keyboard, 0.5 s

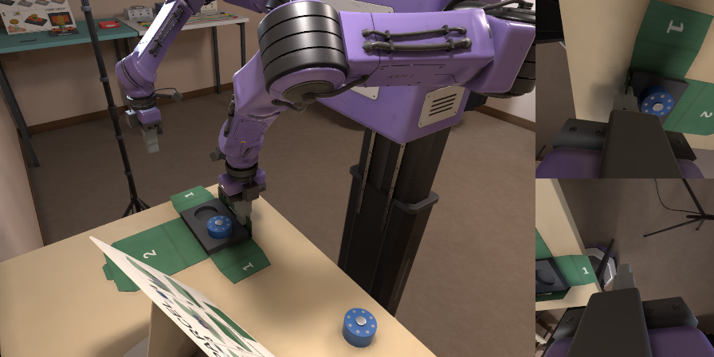R -311 485 848, 0 100 0, -59 0 80, 0. L -53 550 638, -1 100 0, -83 -1 -56, 1. Base. Camera 589, 0 57 82, 100 -1 0

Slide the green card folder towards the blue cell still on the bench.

L> d64 f1 s17 e7 x1
